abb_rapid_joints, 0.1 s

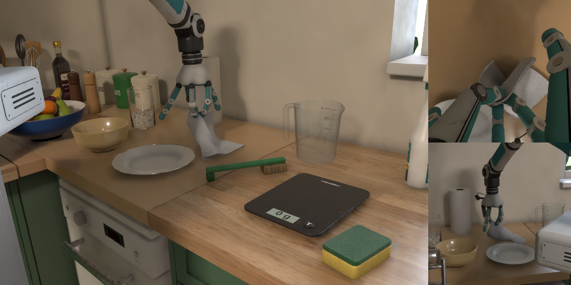R joints 30 61 66 -2 54 121, 638 -346 91, -3 -2 -100, -86 -50 4, 6, tips 0 -2 143, 90 -29 145, 5 11 147, -13 14 140, -100 -33 140. Torso joints 863. Camera -507 -408 390, 95 1 -32, -1 -100 -5
MoveAbsJ [30.3,61.2,65.6,-2.3,53.9,121.0], vmax, fine, tool0;
g_MoveTo 6.4;
Set_thumb [0.0,-1.9,143.2];
Set_index [89.7,-29.3,144.8];
Set_middle [5.2,11.4,147.0];
Set_ring [-13.4,13.7,140.2];
Set_little [-100.0,-32.7,139.9];
Set_torso [862.8];

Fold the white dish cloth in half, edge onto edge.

MoveAbsJ [30.6,57.5,65.9,-2.3,57.3,115.6], vmax, fine, tool0;
g_MoveTo 19.4;
Set_thumb [0.0,23.6,120.9];
Set_index [90.1,-29.4,144.8];
Set_middle [-12.7,-17.2,122.6];
Set_ring [-4.4,6.3,134.0];
Set_little [-100.1,-32.5,140.2];
